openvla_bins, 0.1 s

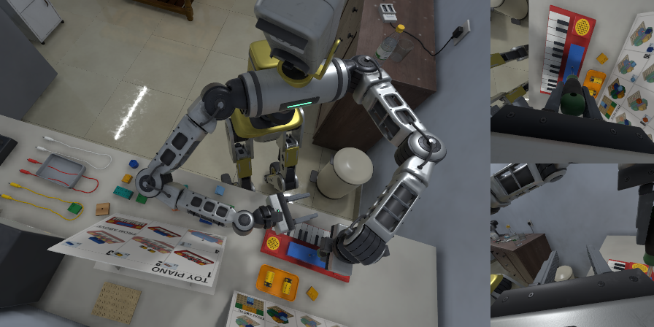R 194 128 744, 96 -20 21, 27 89 -37, 54. L 228 248 688, -6 40 92, -29 87 -40, 33. Base. Camera 937, 6 -40 -92

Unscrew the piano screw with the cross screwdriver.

128 130 128 122 126 128 124 128 127 127 128 128 128 52 128 128 128
